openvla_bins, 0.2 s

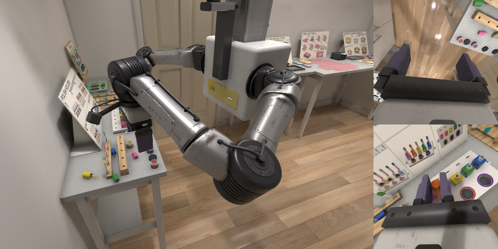R -338 -96 1040, -89 27 38, 20 -52 83, 19. L -131 31 542, 0 85 53, -47 -47 74, 94. Base. Camera 601, 0 -85 -53

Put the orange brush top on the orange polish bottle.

123 124 137 134 92 151 30 128 128 128 128 128 128 255 128 128 128
